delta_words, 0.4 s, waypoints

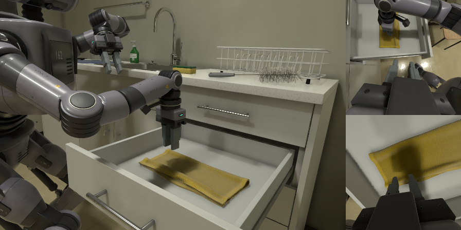R 7 288 702, 6 100 0, 66 -4 -75, 28. L -202 65 810, 35 82 -45, -80 0 -61, 28. Camera 998, 1 26 97, 100 -5 0

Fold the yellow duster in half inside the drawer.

R left 14 down 2 away 18 ccw 8 tipleft 3 L right 0
